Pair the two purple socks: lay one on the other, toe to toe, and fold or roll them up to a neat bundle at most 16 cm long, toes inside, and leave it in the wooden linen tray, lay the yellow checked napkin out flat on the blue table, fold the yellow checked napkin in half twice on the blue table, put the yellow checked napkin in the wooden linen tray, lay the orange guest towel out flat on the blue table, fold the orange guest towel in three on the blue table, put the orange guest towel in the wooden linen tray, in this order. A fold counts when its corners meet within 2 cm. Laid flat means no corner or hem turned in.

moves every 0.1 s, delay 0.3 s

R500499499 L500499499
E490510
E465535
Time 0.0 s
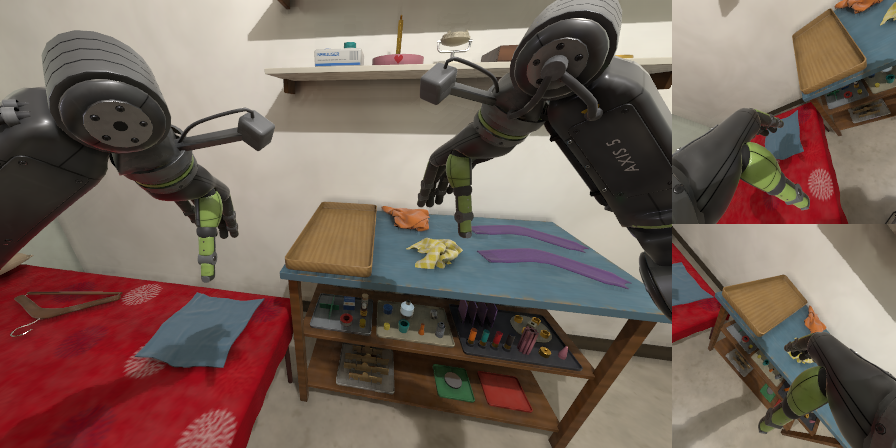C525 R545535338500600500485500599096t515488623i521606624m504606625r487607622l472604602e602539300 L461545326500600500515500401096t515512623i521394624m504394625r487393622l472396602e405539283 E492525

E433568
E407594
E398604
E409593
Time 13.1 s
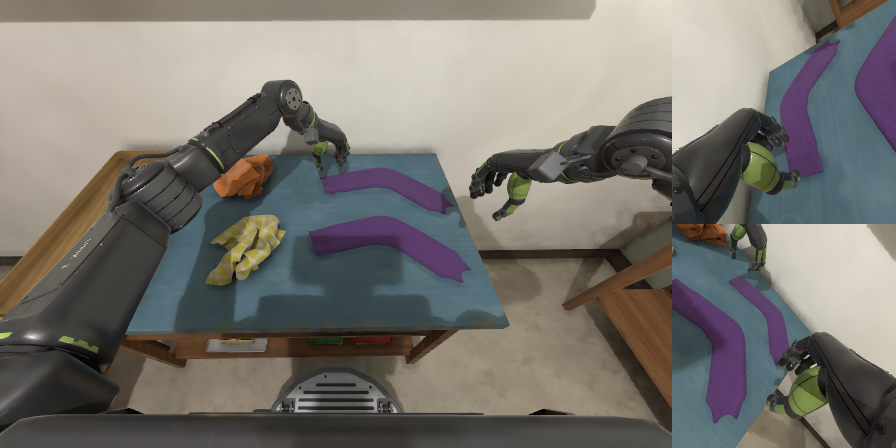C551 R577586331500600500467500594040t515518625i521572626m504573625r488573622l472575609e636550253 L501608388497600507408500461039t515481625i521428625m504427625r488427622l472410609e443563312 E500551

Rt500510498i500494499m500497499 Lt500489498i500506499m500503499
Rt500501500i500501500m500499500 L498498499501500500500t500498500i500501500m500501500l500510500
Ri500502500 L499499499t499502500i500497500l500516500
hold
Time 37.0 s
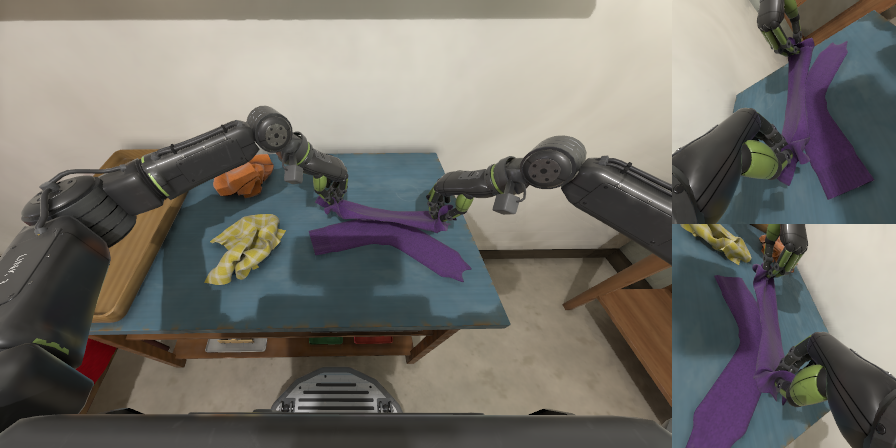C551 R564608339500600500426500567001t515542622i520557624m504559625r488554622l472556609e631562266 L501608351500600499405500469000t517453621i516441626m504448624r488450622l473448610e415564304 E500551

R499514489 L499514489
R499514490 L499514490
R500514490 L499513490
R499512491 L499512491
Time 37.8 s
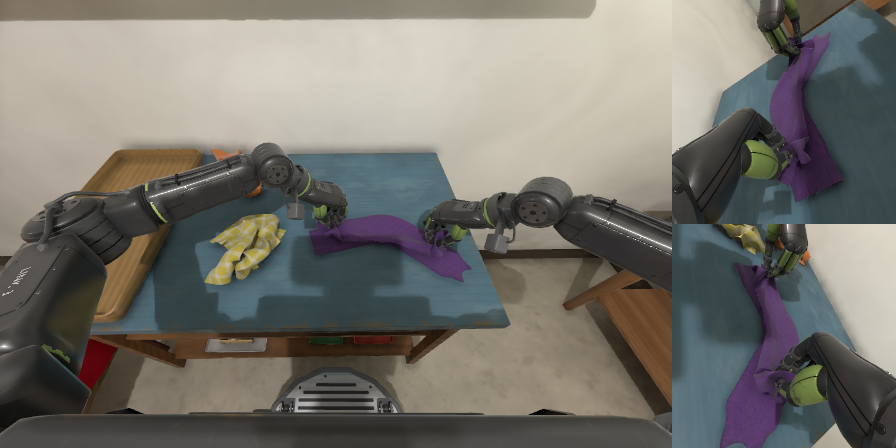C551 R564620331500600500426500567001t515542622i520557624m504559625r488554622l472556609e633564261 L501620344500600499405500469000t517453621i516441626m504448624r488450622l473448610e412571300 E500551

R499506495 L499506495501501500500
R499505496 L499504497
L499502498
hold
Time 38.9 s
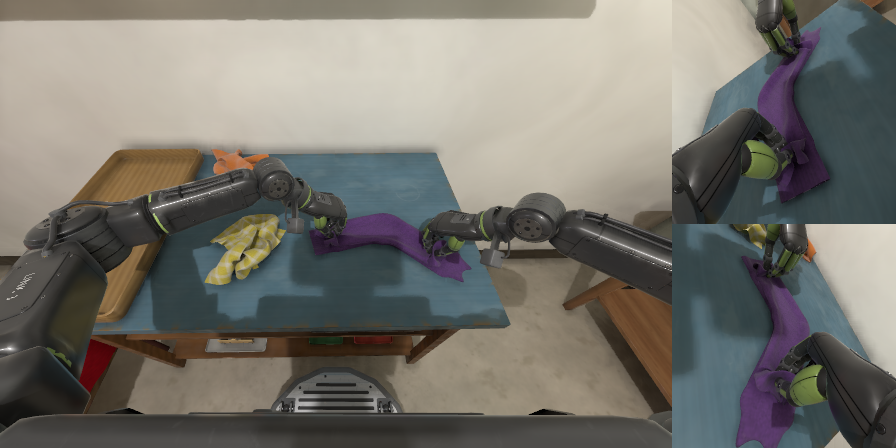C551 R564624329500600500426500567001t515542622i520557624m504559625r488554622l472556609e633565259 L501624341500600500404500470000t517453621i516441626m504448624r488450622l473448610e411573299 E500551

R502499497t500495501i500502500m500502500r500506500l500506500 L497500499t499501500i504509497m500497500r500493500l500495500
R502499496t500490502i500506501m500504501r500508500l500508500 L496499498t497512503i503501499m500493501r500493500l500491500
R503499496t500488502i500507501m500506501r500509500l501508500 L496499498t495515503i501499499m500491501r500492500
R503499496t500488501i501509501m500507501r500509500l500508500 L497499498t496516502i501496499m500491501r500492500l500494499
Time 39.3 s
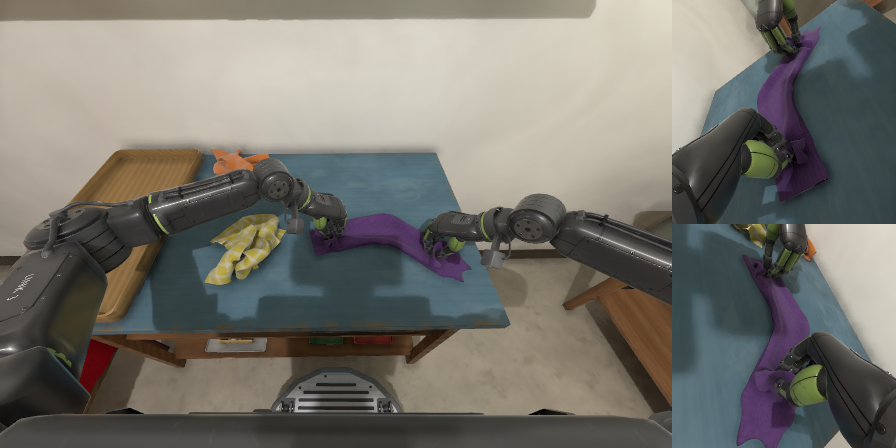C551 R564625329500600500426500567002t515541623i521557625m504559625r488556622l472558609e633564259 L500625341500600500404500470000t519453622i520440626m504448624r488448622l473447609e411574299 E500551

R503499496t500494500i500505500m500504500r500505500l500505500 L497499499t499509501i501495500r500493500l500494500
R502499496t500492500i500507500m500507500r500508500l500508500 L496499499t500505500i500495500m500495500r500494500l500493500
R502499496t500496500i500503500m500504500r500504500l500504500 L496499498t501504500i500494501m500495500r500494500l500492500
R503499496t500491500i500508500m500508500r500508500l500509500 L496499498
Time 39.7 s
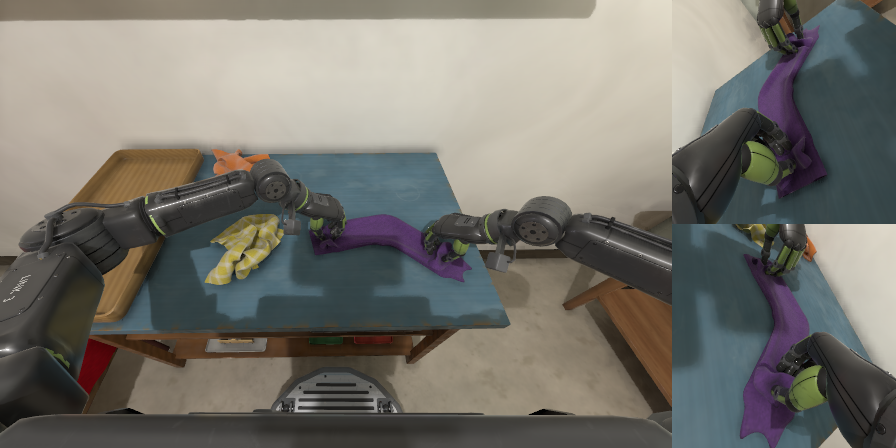C551 R566625327500600500426500567024t515528624i521567626m504566626r488567622l472568609e634563257 L499625341500600500404500470017t514470625i521438625m504437625r488438621l473438609e410574298 E500551

R503499496t500496500i500504500m500504500r500504500l500504500 L496499498t500505500i500495500m500496500r500495500l500495500
R503498497t500491500i500509500m500509500r500509500l501507500 L497499498t500504500i500496500m500496500r500496500l500496500
R502498497t500496500i500504500m500504500r500504500l500504500 L497499498t500505500i500496500m500496500r500496500l500496500
R502499496t500490500i500509500m500509500r500509500l500509500 L496499498t500504500i500496500m500496500r500496500l500496500
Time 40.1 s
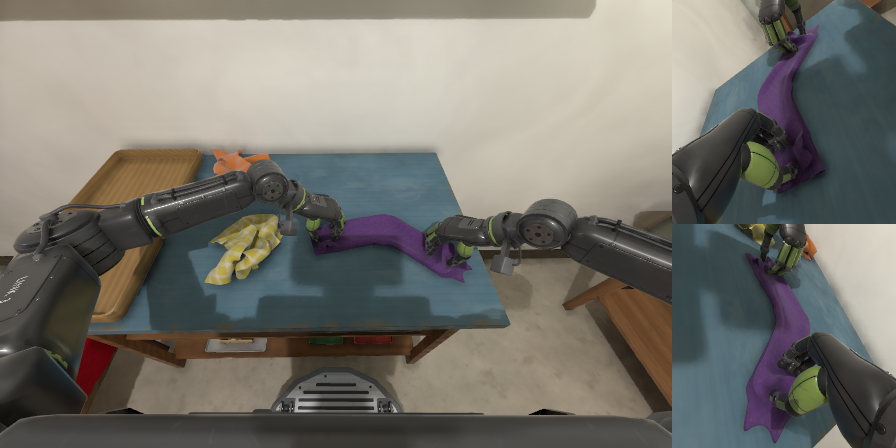C551 R567625326500600500426500567039t515520624i521574626m504574626r488575622l472577609e635562255 L497625340500600500404500470028t515475624i521431626m504431625r488431622l473429609e409574298 E500551

R502499496l500507500 L496499499
L497499499t500502500
R500498499 L498498499t500503500i500498500m500498500r500498500l500498500
R500493499 L498493499t500502500e499494501
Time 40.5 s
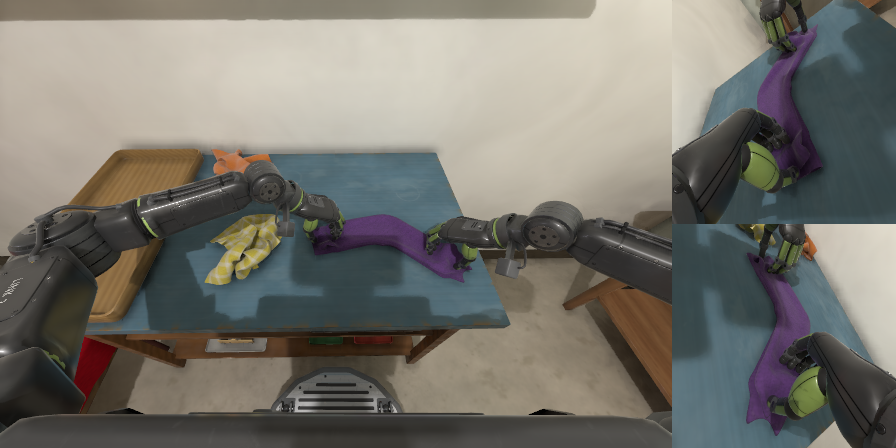C551 R569625325500600500426500567058t515510624i521583626m504583626r488584622l472586609e635561254 L496625340500600500404500470037t515479624i521427625m504427625r488426622l472424609e408573297 E500551

R499487499 L498487500t500503500i500497500m500497500r500497500l500497500
R499482499 L497482500
R500479499 L496480499t500503500i500497500m500497500r500497500l500497500
R499477499 L496477499
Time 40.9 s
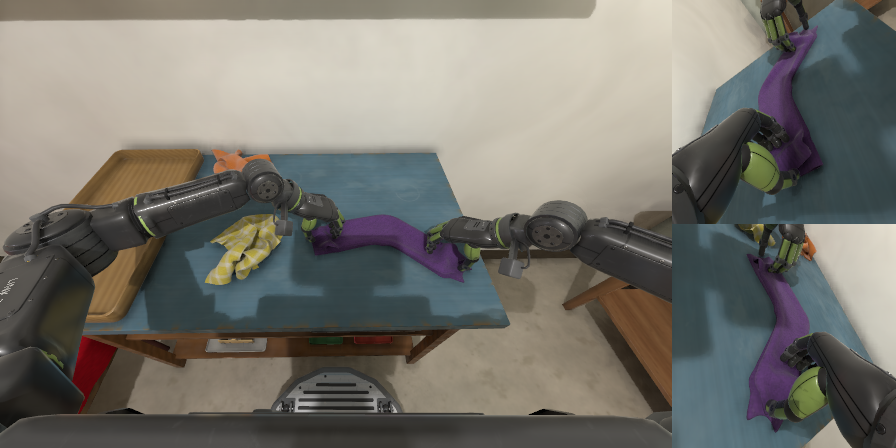C551 R569623325500600500426500567059t515509624i521584626m504584626r488585622l473587609e635561253 L496623340500600500404500470041t515481624i521425626m504425625r488424622l472422609e407572297 E500551

R499478499 L496478499t500503500i500497500m500497500r500497500l500497500
R499481499 L496482499i500498500r500498500
R499486499 L496486499
R499492499 L498491499
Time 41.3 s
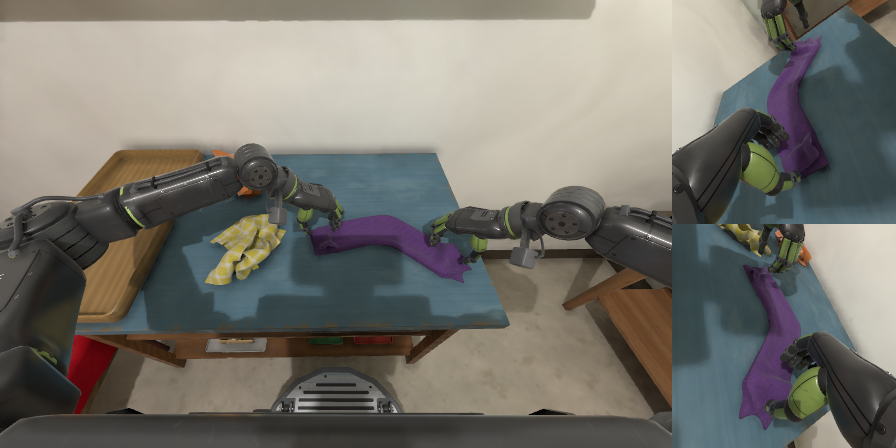C551 R569613325500600500426500567059t515509624i521584626m504584626r488585622l473587609e636558252 L494613340500600500404500470048t514484624i521421626m504421625r488421622l472419609e406568297 E500551

hold
hold
hold
hold
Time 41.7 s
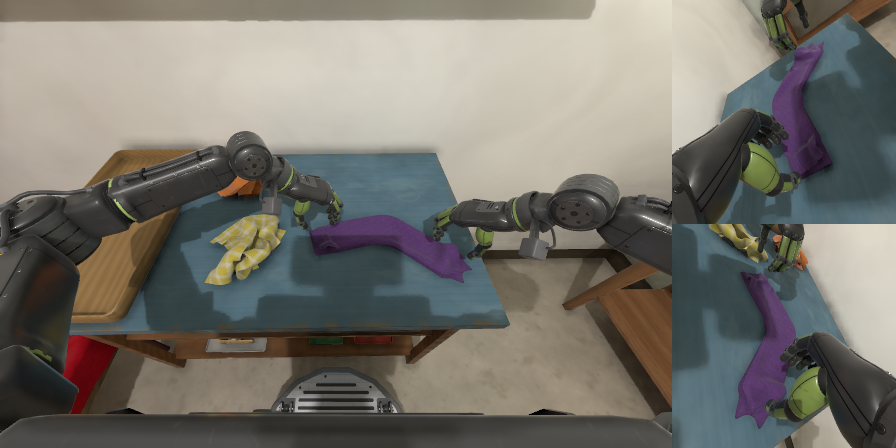C551 R569610324500600500426500567059t515509624i521584626m504584626r488585622l473587609e636557252 L494610340500600500404500470050t514485624i521421626m504420625r488420622l472418609e405566297 E500551

hold
R498498500
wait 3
R500506499501499501500
R500513499501498501500t500501500i500499500
R500518499501498501500
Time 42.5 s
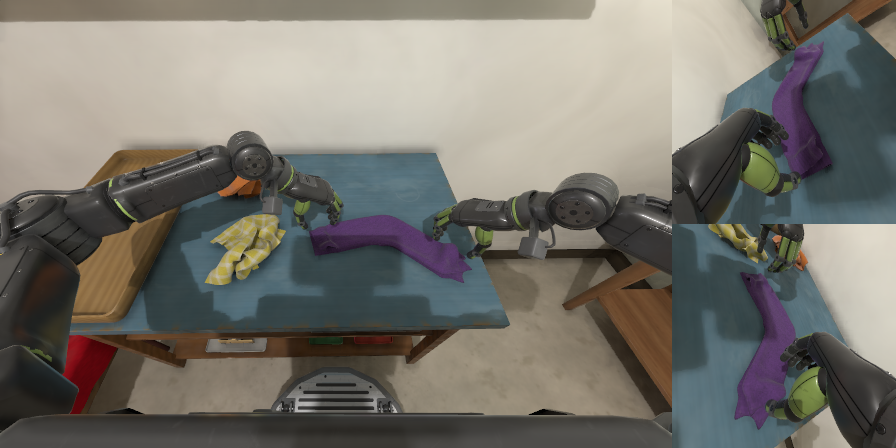C551 R569610325500600500426500567059t515509624i521584626m504584626r488585622l473587609e636558252 L494610340500600500404500470050t514485624i521421626m504420625r488420622l472418609e405566298 E500551

R500519499502498501500m500499500r500499500l500499500
R501519499502498501500
R500516499501498502500
R499512499
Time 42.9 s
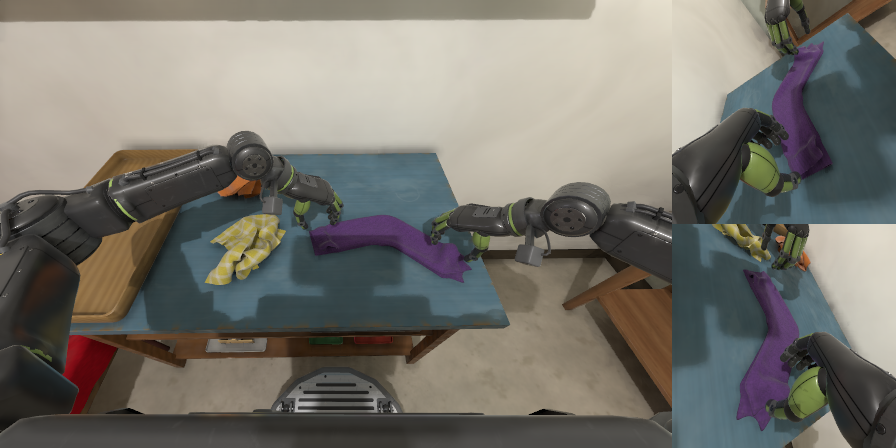C551 R569617325498600502424497564058t515510624i521583626m504584626r488585622l473586609e636559252 L494610340500600500404500470050t514485624i521421626m504420625r488420622l472418609e405566298 E500551

R500509499
R500507499
R499506499
R499505499
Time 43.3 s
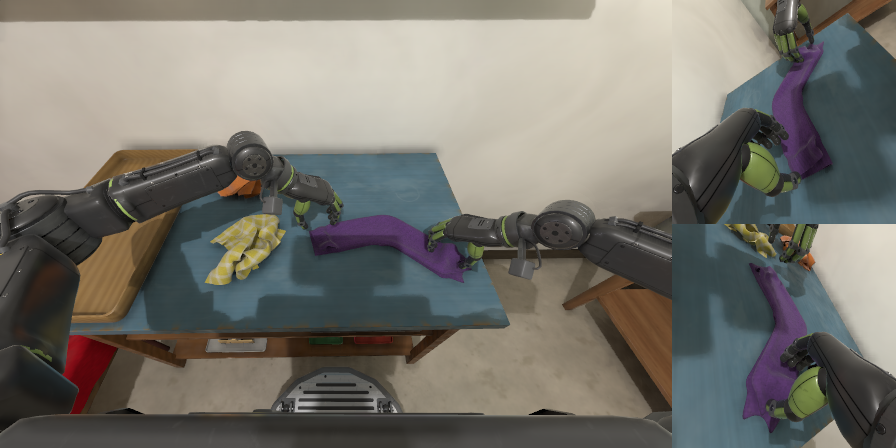C551 R569624325496600502422496563058t515510624i521583626m504583626r488584622l473586609e636561252 L494610340500600500404500470050t514485624i521421626m504420625r488420622l472418609e405566297 E500551

R499504500r500496500l500496500
R498502500t501506500i500497500m500498500r500494500l500494500
R497501501500500499500t501512499i500494499m500497499
R496501502t501516498i500493499m500496499 L499500500
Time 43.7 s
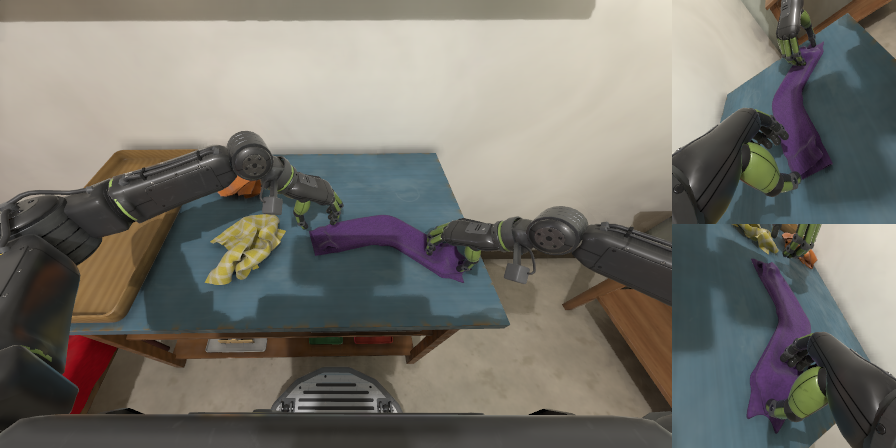C551 R569626325496600502423495563058t515510624i521583626m504583626r488584622l473585609e636561252 L494610340500600500404500470050t514485624i521421626m504420625r488420622l472418609e405566298 E500551

R496501502t501515498i500493499m500495499r500497500l500497500
R496500501500500500500t501511499i500493500m500494500r500495500l500495500
R496500501499500499500t500508499i500493500m500494500r500494500l500494500
R497500501t500506499i500494500m500495500r500494500l500495500
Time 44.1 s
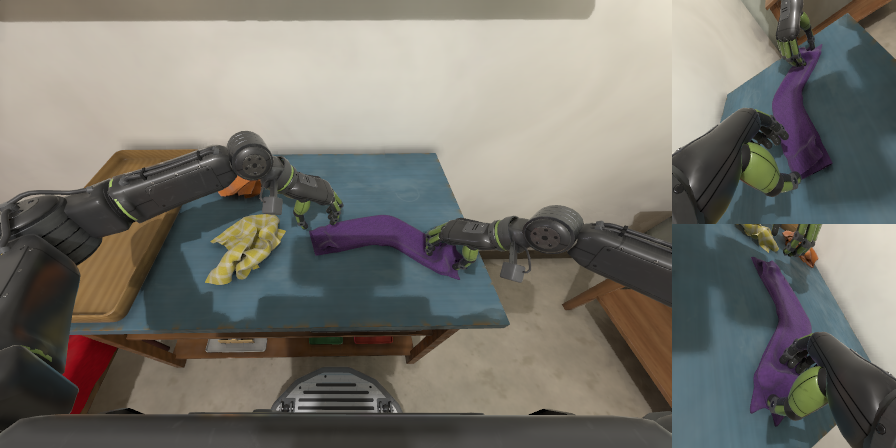C551 R568626326497600502422496563042t515521623i521577625m504579625r488578622l473580609e635563254 L494610340500600500404500470050t514485624i521421626m504420625r488420622l472418609e405567298 E500551

R497499501t500506499i500494499m500495500r500494500l500495500
R497499501t500505499i500494499m500495500r500495500l500495500
R497500501500500499500t500505500m500495500r500496500l500496500
R497500501499500499500i500496500m500496500r500497500l500496500
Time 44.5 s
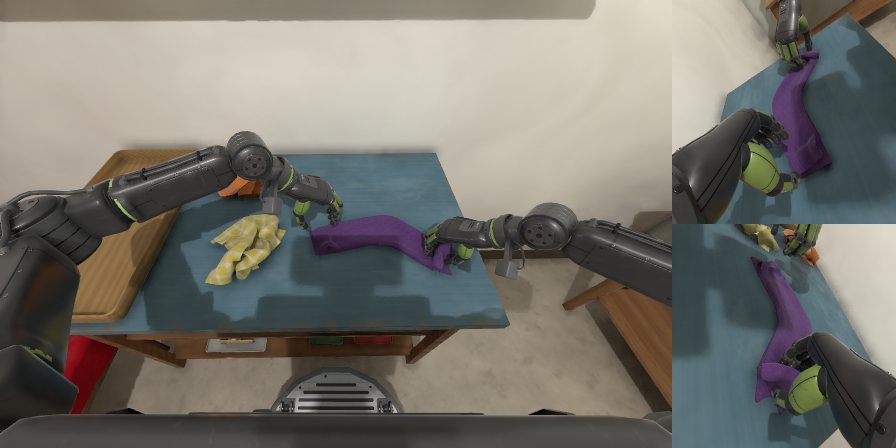C551 R567626327498600501422497563025t516531622i521570625m504572624r488571622l472573609e634564255 L494610340500600500404500470050t514485624i521421626m504420625r488420622l472418609e405567297 E500551

R497499501t500504500i500496500m500496500r500497500l500497500
R497499502t500504499i500495500m500496500r500496500l500496500
R496500502500500499500t500504499r500496500l500496500e498499506
R496500502t500504499i500496499m500497500r500496500l500496500
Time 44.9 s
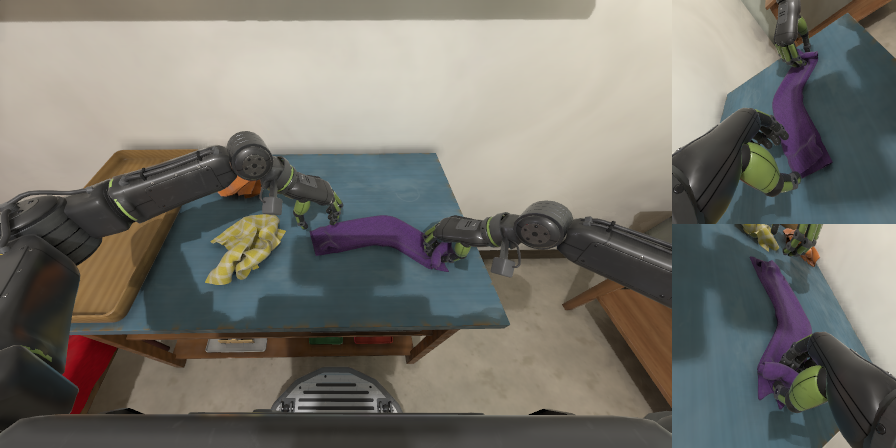C551 R566626327499600501422498563014t516536622i521565624m504567624r488566622l472568609e634564257 L494610340500600500404500470050t514485624i521421626m504420625r488420622l472418609e405566298 E500551

R497499501500500499500t500504499i500497499m500497500r500497500
R497499501t500504499l500498500
R497499501t500505499i500497500r500498500
Rm500499500l500498500
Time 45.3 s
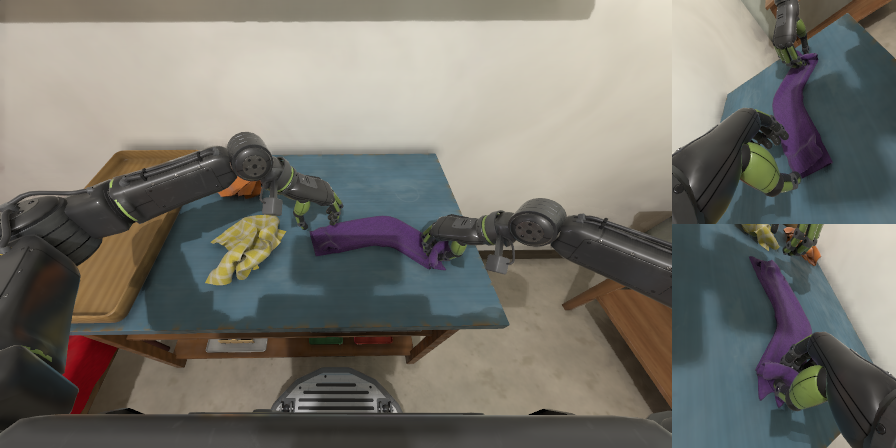C551 R565627328499600500422499563007t516539622i521560624m504562624r488561622l472563609e633565259 L494611340500600500404500470050t514485624i521421626m504420625r488420622l472418609e405567297 E500551

Rm500498500r500498500
Rt500506498i500496499l500498500
Rm500497500r500498500
hold
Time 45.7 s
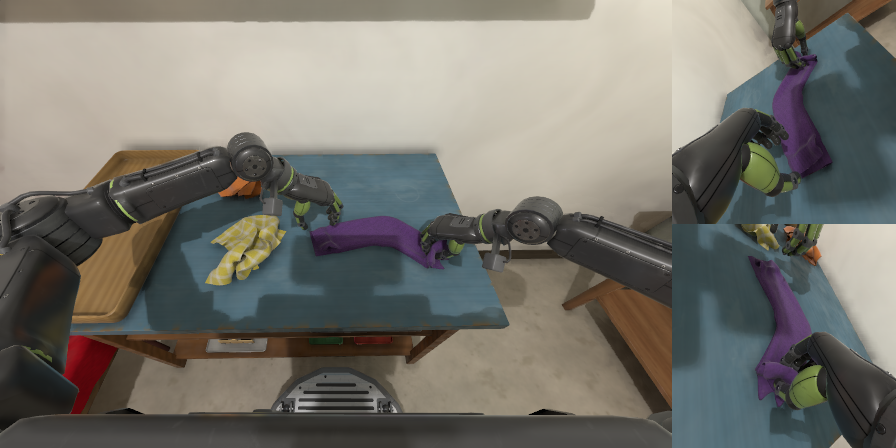C551 R564627329500600501422500563005t516539622i521559624m504560625r488557622l472559609e633565259 L494611340500600500404500470050t514485624i521421626m504420625r488420622l472418609e405567297 E500551

Ri500496499l500499500
Rt500507498r500499500
hold
Ri499495499m500497499
R498496499r500499500l501499500
R497491500499499500500t500508498
R497486502i500494498r500498500l500499500
R496484502500499500500m500497499l500499500
R495484502t500509497m500496499l500499500
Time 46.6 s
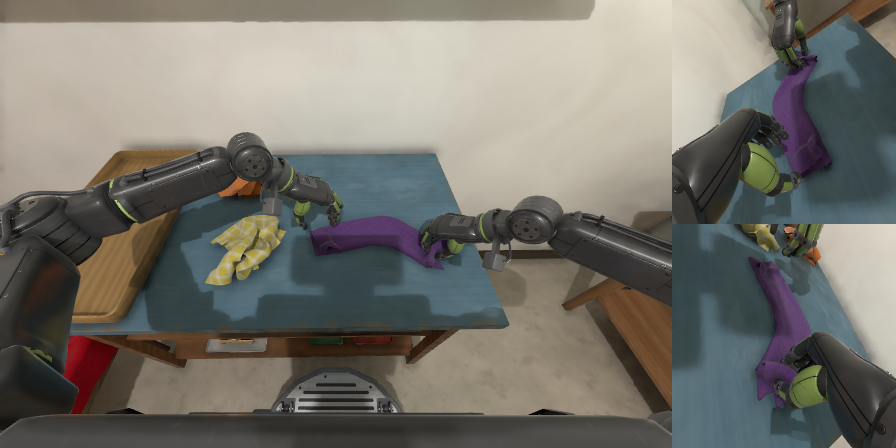C551 R563625329500600499422500562004t516539623i520559625m504559625r488556622l473558609e633565260 L494611340500600500404500470050t514485624i521421626m504420625r488420622l472418609e405567297 E500551

R495484503500499500500l500499500
R493483504499498498500i500493498l500499500
R491482505498496497500r500499499
R489482508498495496500
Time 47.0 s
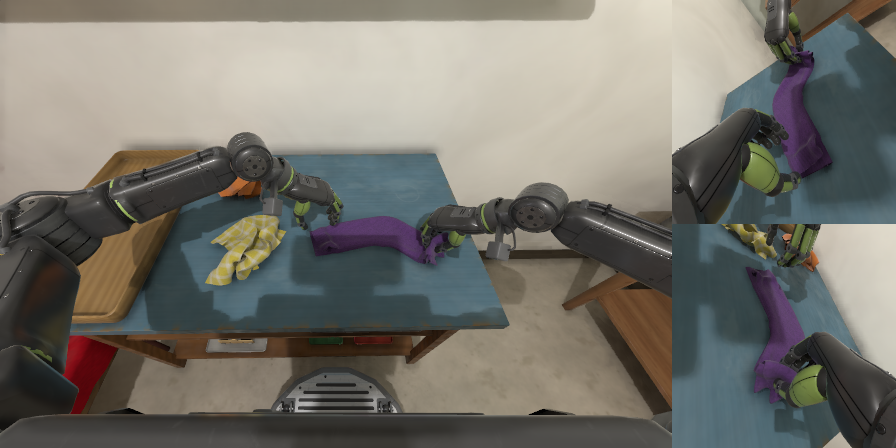C551 R562618331500600499421500561004t516540623i521559625m503559625r488555622l472557609e632564261 L494611340500600500404500470050t514485624i521421626m504420625r488420622l472418609e405567297 E500551

R488483509498495496500m501496499
R486486509497495496500t500510497r500499500l500499500
R485490509497495496500
R484495509497495495500
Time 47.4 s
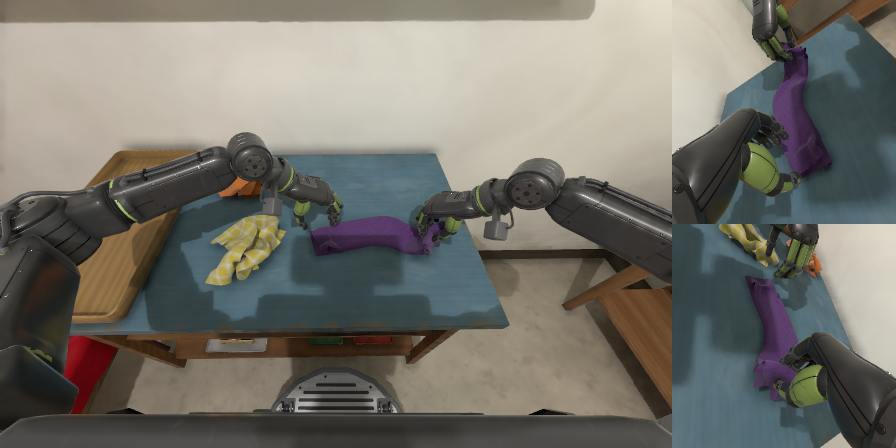C551 R558612333505600497417506556004t516539623i521559625m504558625r488554621l472556609e629565269 L494611340499600500404499470050t514485624i521421626m504420625r488420622l472418609e405567297 E500551

R483499510498494495500i499492498m500496498r500499500
R482501510498494495500m500495498
R481501509497494494500t500511496l500499500
R481501509497494494500r500499500
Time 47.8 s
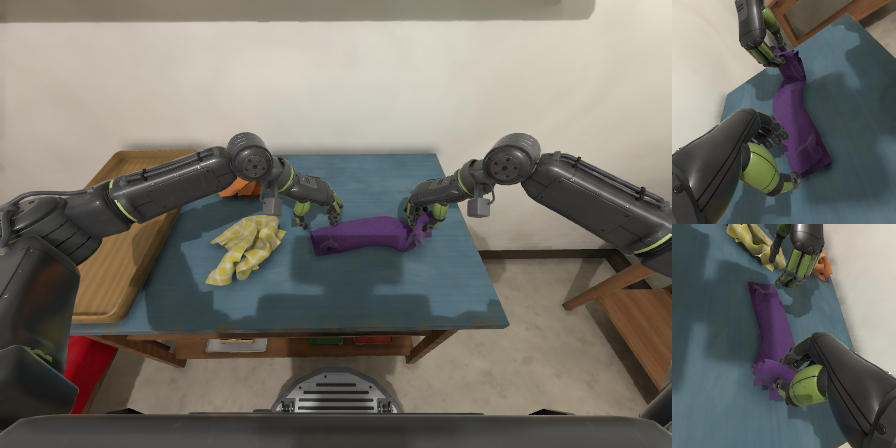C551 R552610338512599493414514549004t517539623i521559625m504558625r488554622l472555609e622566280 L494611340500600500404499470050t514485624i521421626m504420625r488420622l472418609e405567297 E500551

R482503509498494494500i500492497e479498523
R483507508498495495500
R483510507498496495500
R483514506498497494500 L500498499
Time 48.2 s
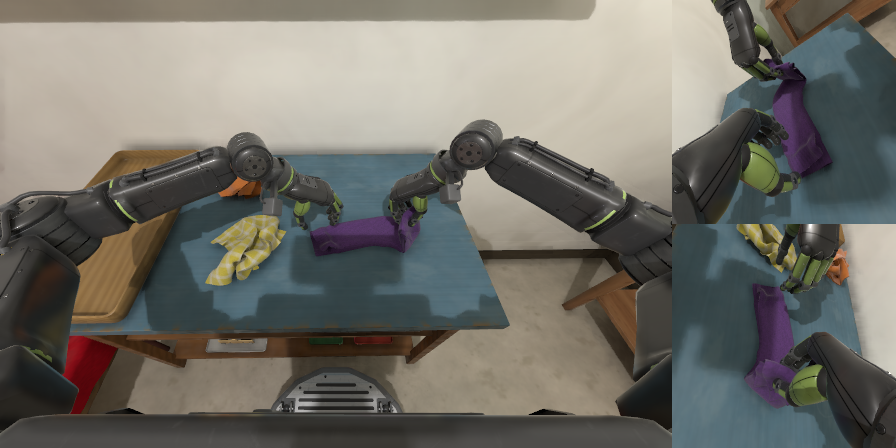C551 R544611342521597490412524540004t517539624i520558625m504557625r488553622l472554609e613566291 L494611340500600500404500470050t514485624i521421626m504420625r488420622l472418609e405567297 E500551

R483518505498497494500
R486517505498497494500
R489514504498497495500
R493507502
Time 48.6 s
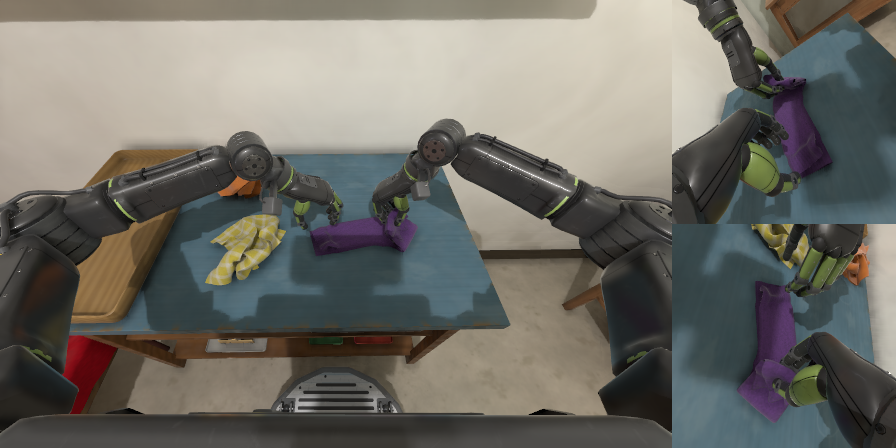C551 R537617345530595488412533534004t517539624i521558625m504557625r488552622l472554609e603567298 L494610340500600500404500470050t514485624i521421626m504420625r488420622l472418609e405566297 E500551

hold
hold
hold
hold
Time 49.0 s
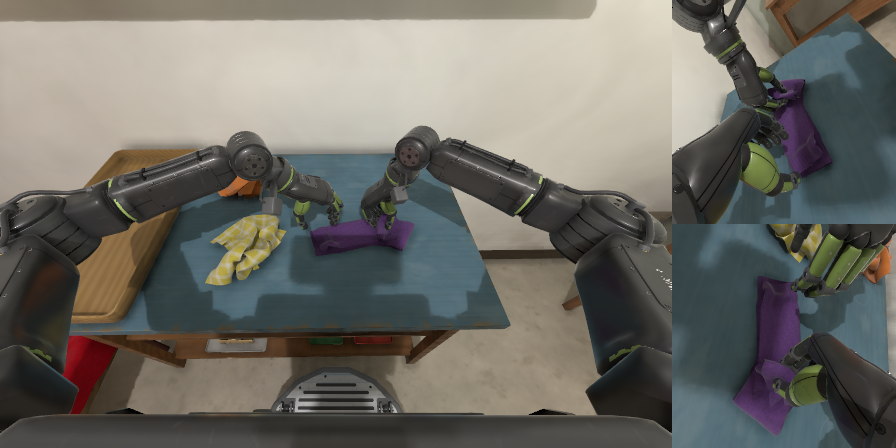C551 R534621346535593487413537531004t517539624i521558625m504557625r488552622l472554609e598569301 L494610340500600500404500470050t514485624i521421626m504420625r488420622l472418609e405566297 E500551

hold
R501499499
hold
R501499499
R500499499500500499500
R500499499
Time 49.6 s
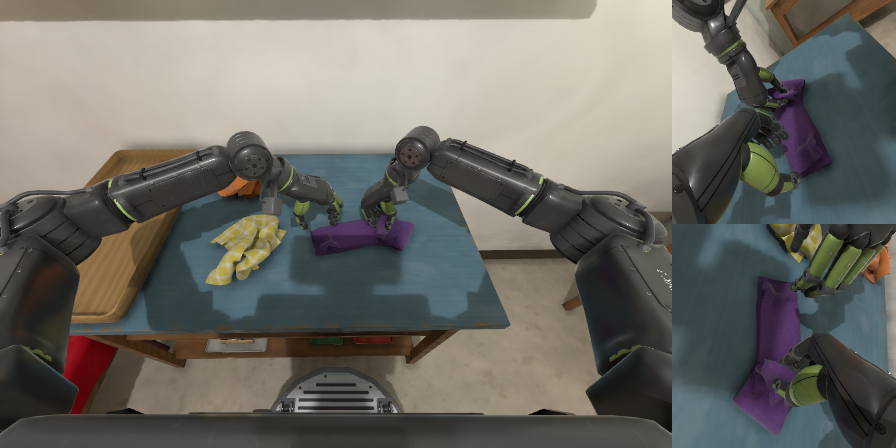C551 R535621346535593487413537532004t517539624i521558625m504557625r488552622l472554609e599569300 L494610340500600500404500470050t514485624i521421626m504420625r488420622l472418609e405566297 E500551

hold
hold
R499500500
R497502501
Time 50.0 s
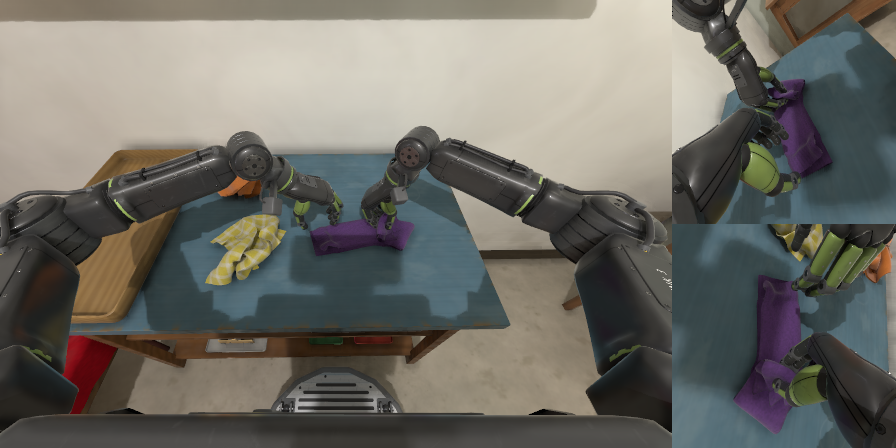C551 R535621346535593487413538532004t517539624i521558625m504557625r488552622l472554609e598569301 L494610340500600500404500470050t514485624i521421626m504420625r488420622l472418609e405566297 E500551

R495503502
R495503502
R495500501501500502500t499508497i500494498m500497499r500501500l500501500
R496498501501500503500t498499500i500500499m500502500r500507500l500507500
R497497501502500504500t498494501i500503500m500504500r500508500l501507500
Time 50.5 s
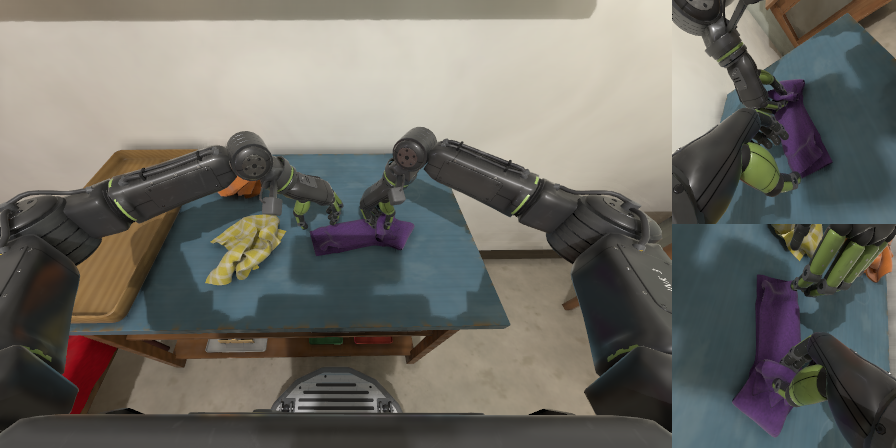C551 R533622347535593487413538532004t517539624i521558625m504557625r488552622l472554609e596569302 L494610340500600500404500470050t514485624i521421626m504420625r488420622l472418609e405566297 E500551

R496497501502500504500t498491501i500506500m500506500r500508500l500510500
R496497501501500504500t498489500i500508500m500507500r500508500l500508500
R495497501501500504500t499493500i500505500m500505500r500506500l500506500
R496497500502500504500t500493500i500506500m500506500r500508500l500507500
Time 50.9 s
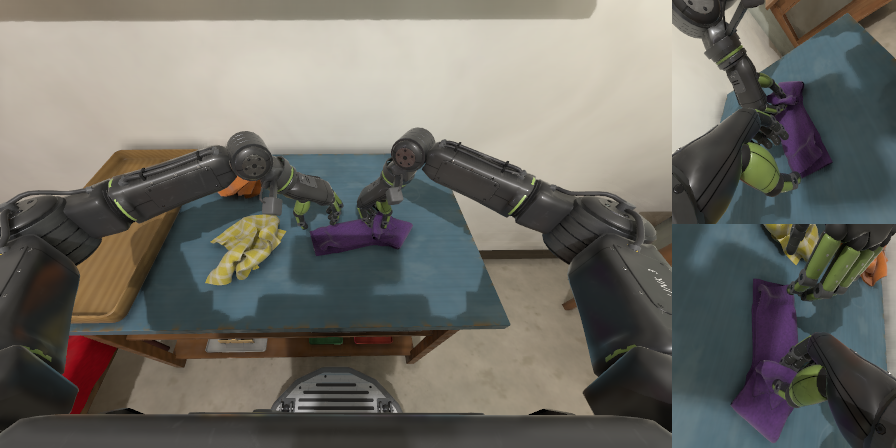C551 R531622348531595489411533532012t516534624i521561625m504561625r488560622l473562609e597570301 L494610340500600500404500470050t514485624i521421626m504420625r488420622l472418609e405566297 E500551

R496497500502500503500i500505500m500505500r500506500l500506500
R496498500501500503500t500494500i500507500m500507500r500507500l500508500
R496498500501500504500r500505500l500505500
R496498501501500504500t500493500i500506500m500507500r500507500l500507500
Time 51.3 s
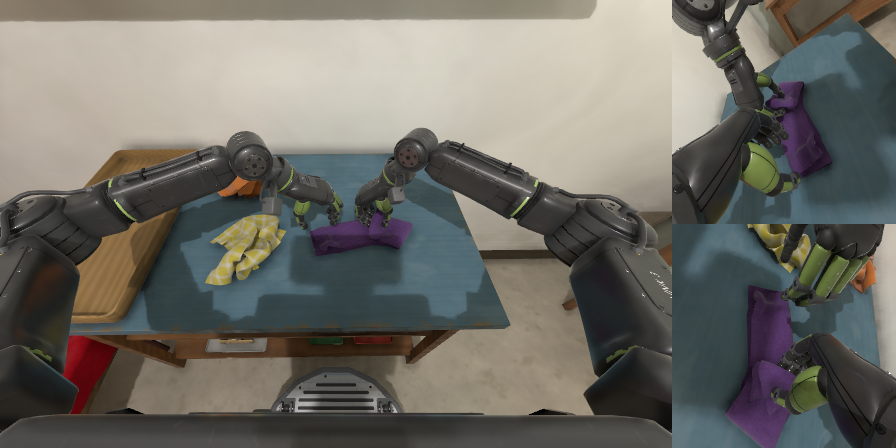C551 R529621349525596491409527533029t515524624i521569625m504569625r488569622l472571609e598571300 L494610340500600500404500470050t514485624i521421626m504420625r488420622l472418609e405566297 E500551

R496496501502500504500
R498491500502501504500t500495500i500505500m500505500r500505500l500505500
R501486498502503504500t500495500i500504500m500504500r500504500l500504500
R502482498502503504500
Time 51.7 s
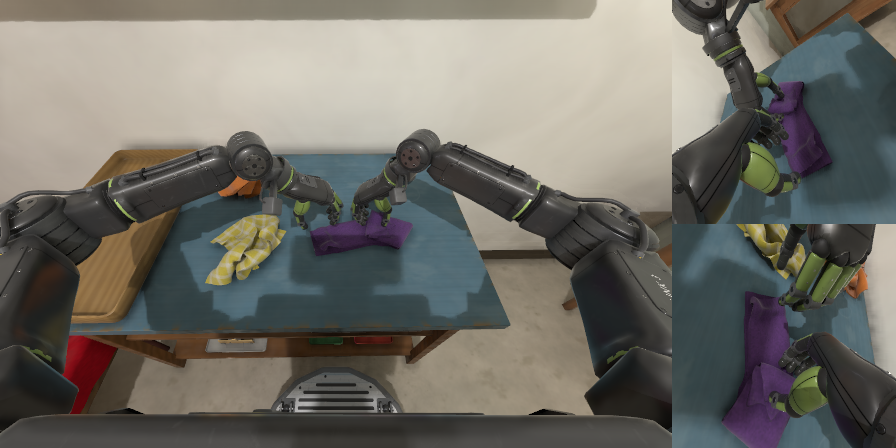C551 R527620349520598493408521533043t515518624i521576625m504576625r488577622l472579609e598572300 L494610340500600500404500470050t514485624i521421626m504420625r488420622l472418609e405566297 E500551

R502479498502503504500t500496500i500504500m500503500r500504500l500503500
R502478498502503504500e509491497
R503479497501504504500m500502500l500502500
R508481497501505504500
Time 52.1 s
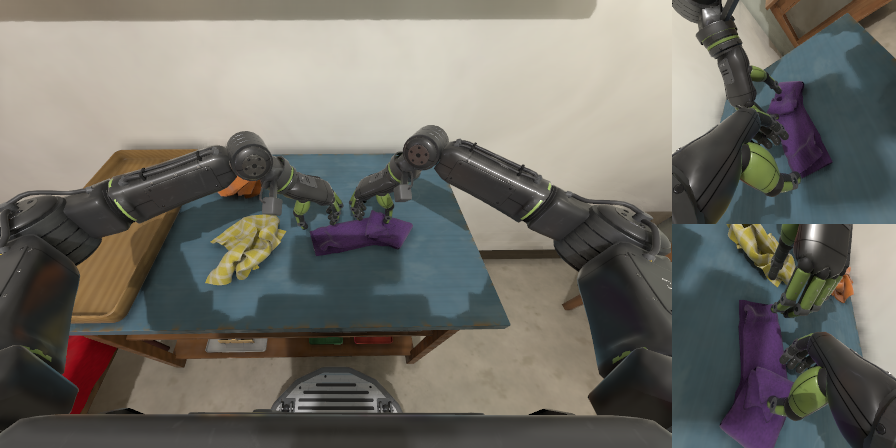C551 R527614349514599495408515537052t514513624i521580625m504581625r488581622l472583609e602570298 L494610340500600500404500470050t514485624i521421626m504420625r488420622l472418609e405566297 E500551

R515483498502505504500t501499500i500501500m500502500r500501500l500501500
R525484498502506503500
R532485497501506503500t500498500r500501500l500501500
R537485497501506503500
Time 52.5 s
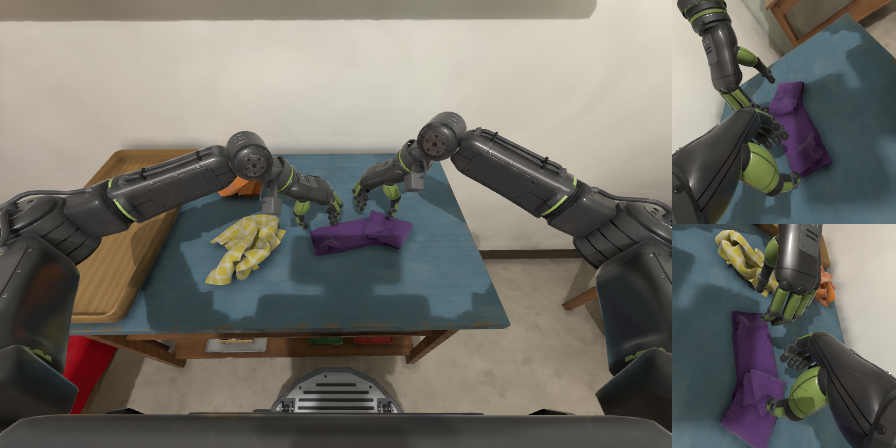C551 R531605349507600497411508544056t515511624i521583625m504583625r487583622l472585609e608567295 L494610340500600500404500470050t514485624i521421626m504420625r488420622l472418609e405566297 E500551

R538486497502507503500i500501500m500501500r500501500
R532488497502507503500t500499500
R525490497501506502500
R514494498501503501500
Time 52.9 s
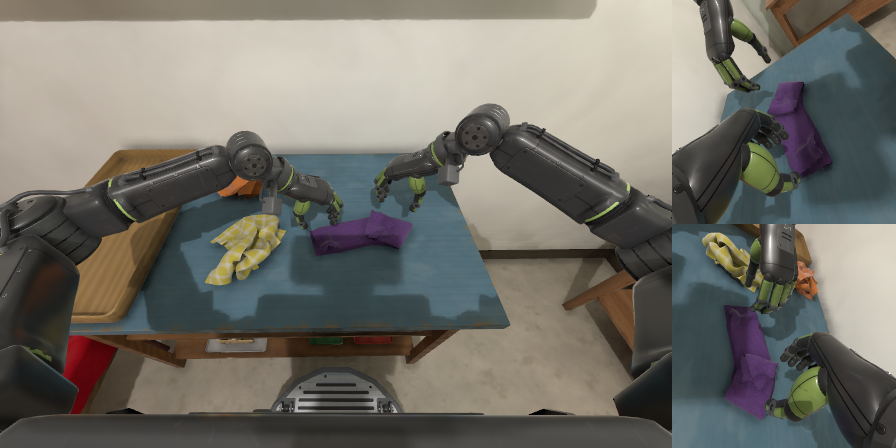C551 R544600348503600498414503551058t515510624i521583625m504584625r487584622l472586609e618565285 L494610340500600500404500470050t514485624i521421626m504420625r488420622l472418609e405566297 E500551

hold
hold
hold
hold
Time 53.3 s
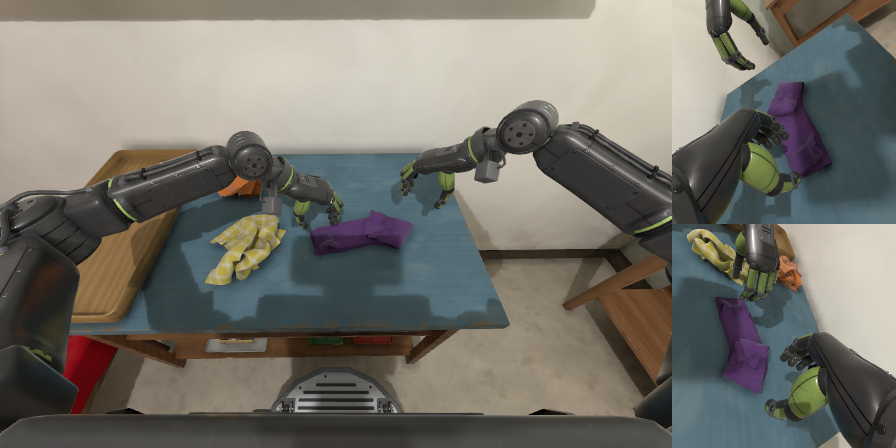C551 R553597347500600500418500557060t515509624i521584625m504584625r487584622l472586609e622564280 L494610340500600500404500470050t514485624i521421626m504420625r488420622l472418609e405566297 E500551

hold
hold
hold
R498499499
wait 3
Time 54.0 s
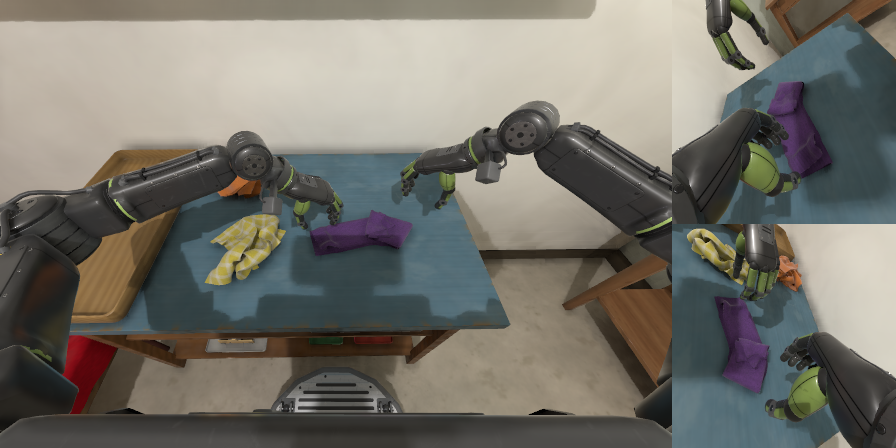C551 R552597347500600500418500557060t515509624i521584625m504584625r487584622l472586609e622564280 L494610340500600500404500470050t514485624i521421626m504420625r488420622l472418609e405566297 E500551

R506498499500501500500 L499500499500492500500
R513498499500503500500 L499501499500484500500
R518498499500503500500 L499502499500482499500
R520497499500503500500 L500502499500482499500e497499499
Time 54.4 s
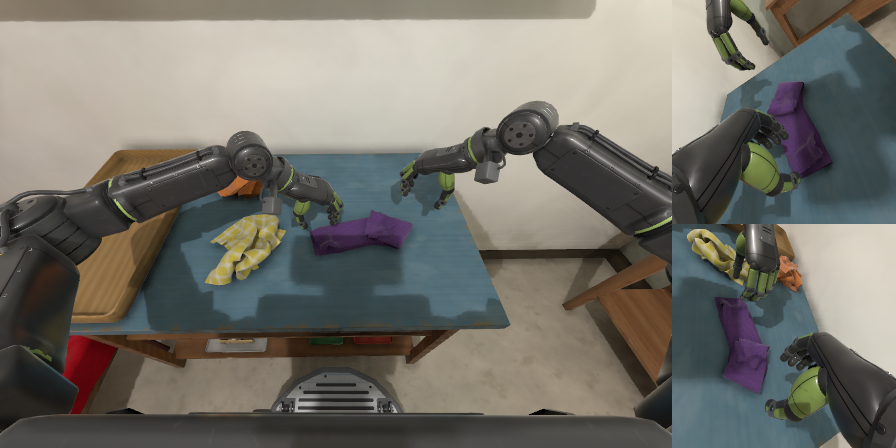C551 R553597347500600500418500557060t515509624i521584625m504584625r487585622l472586609e623564280 L494610340499600500406499466050t514485624i521421626m504420625r488420622l472418609e405566297 E500551

R522497500500503500500e508494489 L499502499500481500500
R524497500500503500500 L499502499500481501500
R525496500500503500500 L499502500500481500500
R526498500500503500500 L499504499500481500500
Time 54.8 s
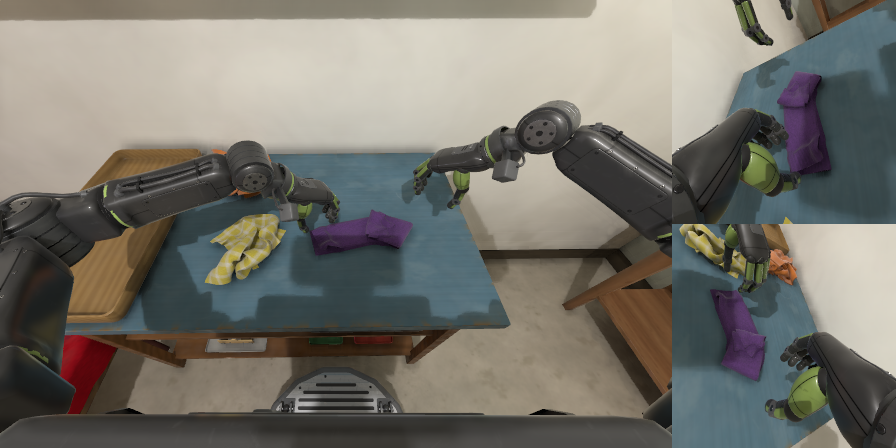C551 R562596348500600500421500561060t515509624i521584625m504584625r487585622l472586609e626562275 L493611340500600499419500442050t514485624i521421626m504420625r488420622l472418609e403566296 E500551

R526497500500503500500 L499503499501481500500
R526497500500503500500 L499503498500482500500
R525497500500503500500 L499503499500482500500
R524497500500503499500 L499503500500481500500
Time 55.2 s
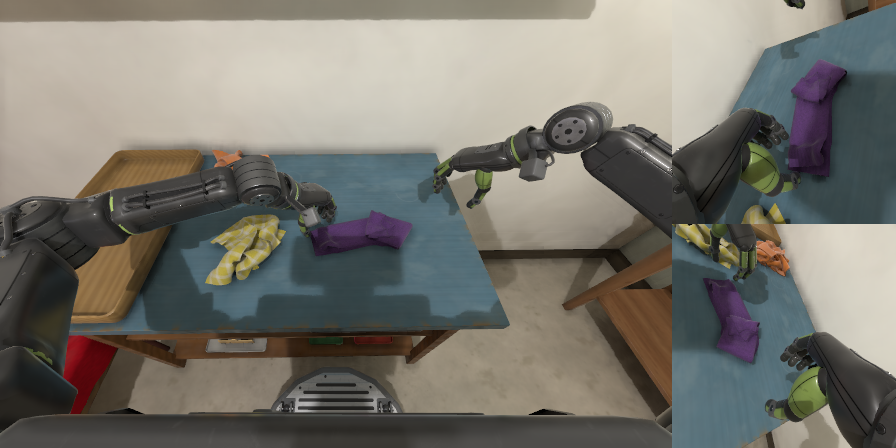C551 R573596348500600500424500565060t515509624i521584625m504584625r487585622l472586609e629561270 L493614340500600500439500421050t514485624i521421626m504420625r488420622l472418609e405568297 E500551

R522498500500503499500 L499504499500481500500
R520498500500503500500 L498504499500481500500
R516497499500502500500 L498504499500482500500
R512497499500502500500 L499504500500482501500
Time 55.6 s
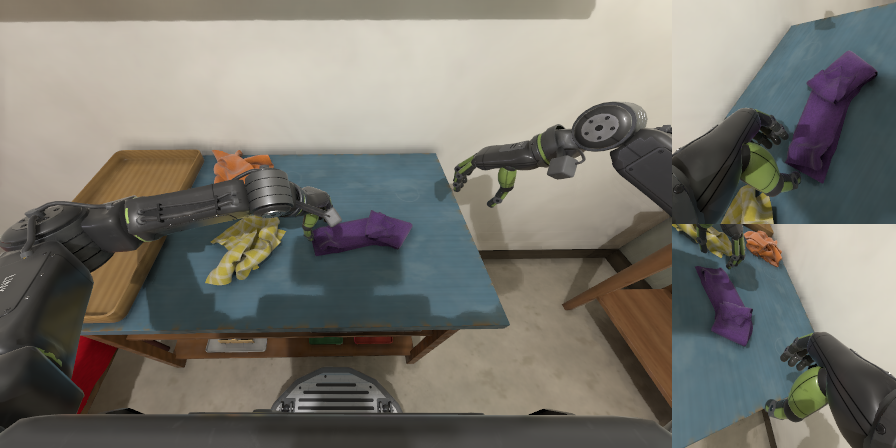C551 R585595349500600500427500569060t515509624i521584625m504584625r487585622l472586609e631559266 L493616340500600499466500406050t514485624i521421626m504420625r488420622l472418609e409572298 E500551

R506498500 L499505500500481501500
R502499500500501500500 L499505499500481500500
L499505499500482500500e515506506
L499505499500482500500
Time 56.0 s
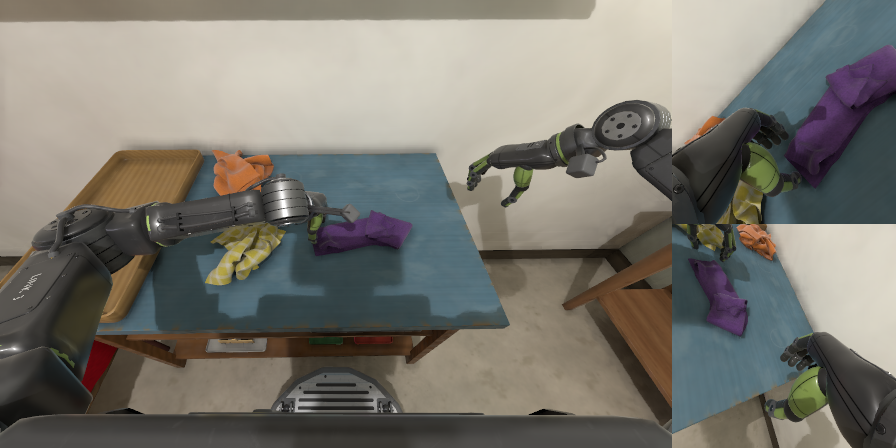C551 R590595349500600500429500570060t515509624i521584625m504584625r487585622l472586609e632559264 L492618340500600499490499400050t514485624i521421626m504420625r488420622l472418609e414576300 E500551

L499505499500481501500
L499505499500482501500
L500506499500489500500
L500507499
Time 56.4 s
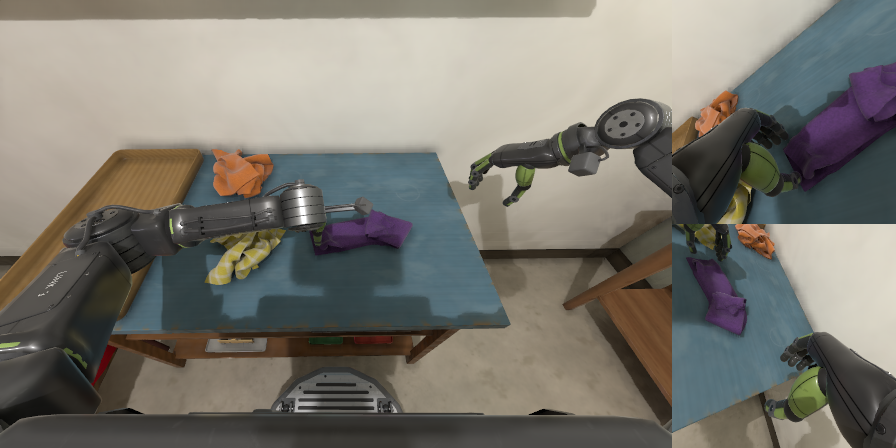C551 R590594349499600500429500571060t515509624i521584625m504584625r487585622l472586609e632559264 L492620340500600499522499402050t514485624i521421626m504420625r488420622l472418609e421578302 E500551

L500509499
L501509499
L501508499
L501506499
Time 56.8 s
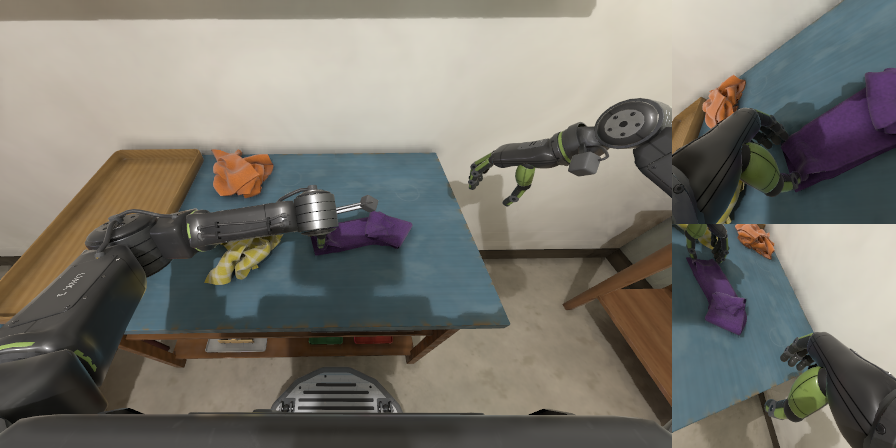C551 R590594349500600500429500571060t515509624i521584625m504584625r487585622l472586609e632559264 L493624340500600499528499404050t514485624i521421626m504420625r488420622l472418609e424581302 E500551

hold
hold
Lt501499500r500504500l500504500
Lt501493500i500503500m500502500r500506500l500506500
